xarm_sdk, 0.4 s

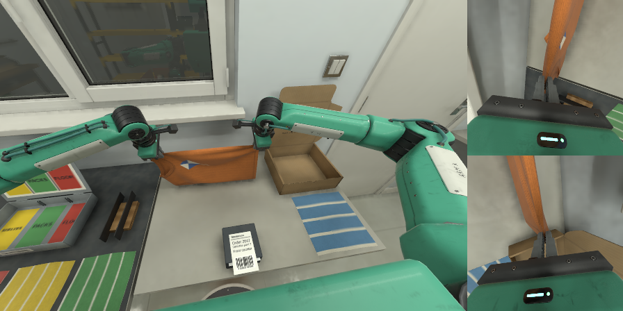R 621 -179 233, 41 0 -91, 91 0 41, 5. L 623 204 233, 40 0 -91, -91 1 -40, 5. Base. Camera 138 -12 647, 72 -11 -69, -15 -99 0
right.set_servo_cartesian([621.0, -179.2, 232.5, 156.1, 0.2, 89.8])
right.set_gripper_position(37)
left.set_servo_cartesian([622.9, 203.8, 233.2, -156.1, 0.1, -90.4])
left.set_gripper_position(37)
base.move(0.0, 0.0, 0.0)

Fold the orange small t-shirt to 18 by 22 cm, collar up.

right.set_servo_cartesian([588.7, -179.2, 200.1, 156.1, 0.3, 89.8])
right.set_gripper_position(51)
left.set_servo_cartesian([590.7, 204.3, 200.1, -156.2, 0.1, -90.4])
left.set_gripper_position(52)
